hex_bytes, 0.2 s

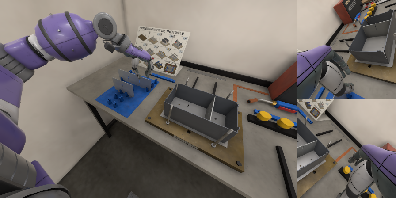R 415 182 119, 0 100 0, 24 0 97, 72, tips 15 -12 123, 16 105 124, 6 44 74, -10 40 66. L -22 256 404, 7 100 0, -96 6 -27, 21, tips 15 -29 124, 21 -65 125, 4 -65 125, -12 -66 122. Base. Camera 433, 0 71 70, 100 0 0

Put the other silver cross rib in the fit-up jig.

80080080080080080042B8008008008008008008008008008008008006719B37CE7F87E5658C66800800800800800800800800800800800800800800800
